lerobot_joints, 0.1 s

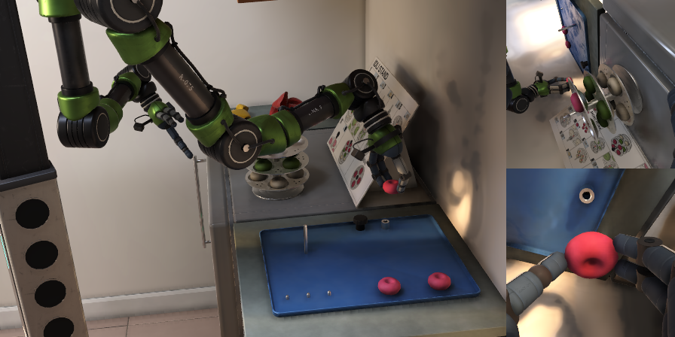R joints -9 25 74 -41 -91 -84, 666 -208 968, 21 1 -98, -6 100 0, 37, tips 0 -28 145, 12 26 147, -12 27 146. L joints 52 -9 107 34 -106 -136, 345 298 986, 18 -92 -35, 30 39 -87, 126, tips 0 75 145, 12 -74 147, -12 -74 147. Torso joints 747. Base. Camera -230 -1378 1704, 38 82 -42, 89 -45 -7
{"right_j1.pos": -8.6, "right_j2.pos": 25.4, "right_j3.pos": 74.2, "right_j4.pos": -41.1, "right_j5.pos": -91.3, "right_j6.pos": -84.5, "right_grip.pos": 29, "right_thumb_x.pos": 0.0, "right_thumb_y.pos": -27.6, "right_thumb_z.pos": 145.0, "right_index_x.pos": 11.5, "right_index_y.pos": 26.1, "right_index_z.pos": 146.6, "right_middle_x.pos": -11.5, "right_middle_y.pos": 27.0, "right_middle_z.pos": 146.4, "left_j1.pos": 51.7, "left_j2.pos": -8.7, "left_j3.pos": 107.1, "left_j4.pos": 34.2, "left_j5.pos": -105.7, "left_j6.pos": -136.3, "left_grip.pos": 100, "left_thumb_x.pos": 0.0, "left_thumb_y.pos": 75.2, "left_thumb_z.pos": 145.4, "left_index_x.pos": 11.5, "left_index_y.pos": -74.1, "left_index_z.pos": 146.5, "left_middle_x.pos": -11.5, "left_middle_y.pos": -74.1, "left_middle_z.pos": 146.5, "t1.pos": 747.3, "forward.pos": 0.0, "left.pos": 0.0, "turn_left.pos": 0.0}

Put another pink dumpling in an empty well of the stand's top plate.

{"right_j1.pos": -14.4, "right_j2.pos": 20.5, "right_j3.pos": 86.6, "right_j4.pos": -41.6, "right_j5.pos": -97.4, "right_j6.pos": -88.8, "right_grip.pos": 18, "right_thumb_x.pos": 0.0, "right_thumb_y.pos": -24.3, "right_thumb_z.pos": 143.8, "right_index_x.pos": 11.5, "right_index_y.pos": 22.3, "right_index_z.pos": 145.4, "right_middle_x.pos": -11.5, "right_middle_y.pos": 24.0, "right_middle_z.pos": 145.8, "left_j1.pos": 51.7, "left_j2.pos": -8.7, "left_j3.pos": 107.2, "left_j4.pos": 34.2, "left_j5.pos": -105.7, "left_j6.pos": -136.3, "left_grip.pos": 100, "left_thumb_x.pos": 0.0, "left_thumb_y.pos": 75.2, "left_thumb_z.pos": 145.4, "left_index_x.pos": 11.5, "left_index_y.pos": -74.1, "left_index_z.pos": 146.5, "left_middle_x.pos": -11.5, "left_middle_y.pos": -74.1, "left_middle_z.pos": 146.5, "t1.pos": 747.3, "forward.pos": 0.0, "left.pos": 0.0, "turn_left.pos": 0.0}
